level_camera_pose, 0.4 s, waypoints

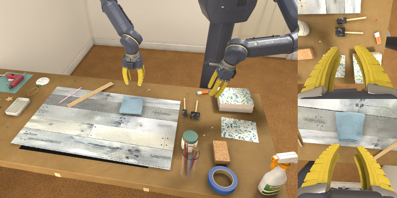R -86 720 985, 0 100 0, -98 0 21, 45. L 308 719 898, -26 97 3, 10 0 99, 42. Camera 1607, -1 65 76, 100 1 0
R478680496500600500402500521045 L577680475474597503510500599042

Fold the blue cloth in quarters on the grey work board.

done
